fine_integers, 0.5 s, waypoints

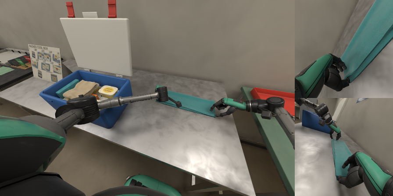R 581 -212 852, -12 42 -90, 47 82 33, 14, tips 15 26 125, 15 68 126, 7 43 74, -10 40 66, -22 39 60. L 602 135 848, 19 38 -90, -98 13 -15, 29, tips 15 -25 124, 21 -68 125, 4 -69 125, -13 -68 122, -28 -71 109. Base. Head 20 40. Camera 120 29 1332, 66 26 -71, 34 -94 -3
58096,-21187,85165,-6626,-27892,-5836,1443,1512,2594,12461,1533,6774,12569,669,4298,7367,-982,4013,6578,-2165,3943,5963,60187,13539,84831,-18236,20163,2200,2878,1482,-2465,12391,2107,-6832,12539,392,-6854,12534,-1263,-6842,12192,-2750,-7085,10886,0,0,0,3508,6967

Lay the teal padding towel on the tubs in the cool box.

54498,-24262,93080,-9975,-27816,-5291,1445,1518,2605,12461,1528,6745,12568,664,4299,7370,-986,4031,6516,-2147,3945,5977,57944,11621,91379,-16956,22745,839,2900,1476,-2469,12391,2113,-6877,12553,366,-6913,12478,-1240,-6765,12188,-2742,-7093,10883,-2,-20,2,3510,6967
